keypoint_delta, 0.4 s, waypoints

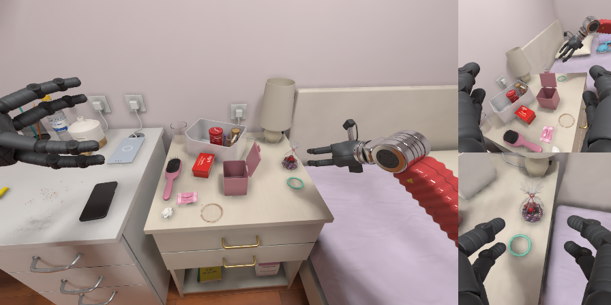R 308 379 509, -21 61 77, 96 -2 28, 74, tips 18 -42 145, 18 47 147, -18 47 147, -18 -47 147. L -245 146 293, 83 7 56, 49 39 -78, 126, tips 18 74 147, 18 -74 147, -18 -74 147, -18 74 147. Camera 1224, 0 59 81, 100 0 0

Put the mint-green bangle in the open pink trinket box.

R484554531519508500496511487t500507492i500492493m500492493r500508493 L500500500500500500500500500
